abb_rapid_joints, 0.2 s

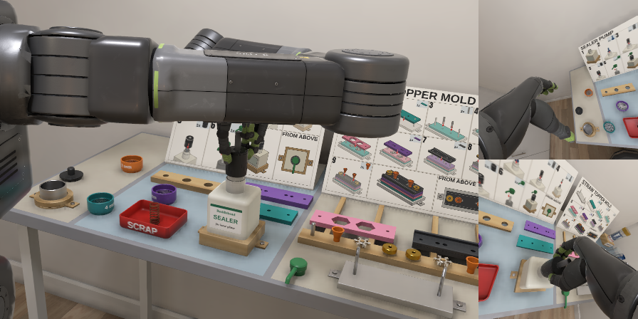R joints 77 89 -78 135 51 -88 91, 356 -409 186, 1 0 -100, 73 -68 0, 32, tips 15 23 124, 24 70 125, 7 70 125, -10 43 56, -22 41 51. L joints 104 -8 -50 68 46 -115 56, 498 -81 471, 0 0 -100, -100 0 0, 96, tips 15 12 123, 21 -106 124, 4 -106 125, -13 -107 122, -28 -104 102. Torso joints 313. Camera -523 -413 516, 93 0 -36, 2 -100 5
T_ROB_R: MoveAbsJ [76.6,88.9,-77.7,134.9,50.8,-88.0,90.5], vmax, fine, tool0;
T_ROB_R: g_MoveTo 32.2;
T_ROB_R: Set_thumb [15.5,23.1,124.2];
T_ROB_R: Set_index [24.0,70.2,125.4];
T_ROB_R: Set_middle [6.7,70.4,125.0];
T_ROB_R: Set_ring [-9.9,42.8,55.7];
T_ROB_R: Set_little [-21.7,41.3,51.1];
T_ROB_L: MoveAbsJ [103.7,-8.3,-49.6,67.6,46.2,-115.5,56.3], vmax, fine, tool0;
T_ROB_L: g_MoveTo 96.0;
T_ROB_L: Set_thumb [15.0,12.0,123.1];
T_ROB_L: Set_index [21.1,-105.6,124.2];
T_ROB_L: Set_middle [4.0,-106.2,125.3];
T_ROB_L: Set_ring [-12.6,-106.9,121.5];
T_ROB_L: Set_little [-28.1,-104.4,102.2];
Set_torso [313.4];

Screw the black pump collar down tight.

T_ROB_R: MoveAbsJ [77.5,83.7,-79.3,133.1,51.0,-97.6,101.7], vmax, fine, tool0;
T_ROB_R: g_MoveTo 17.2;
T_ROB_R: Set_thumb [17.7,56.5,112.1];
T_ROB_R: Set_index [21.1,51.4,120.2];
T_ROB_R: Set_middle [6.1,53.5,118.9];
T_ROB_R: Set_ring [-10.1,42.2,56.2];
T_ROB_R: Set_little [-21.0,40.4,52.0];
T_ROB_L: MoveAbsJ [102.7,-8.1,-49.9,68.4,46.1,-115.4,56.7], vmax, fine, tool0;
Set_torso [318.8];
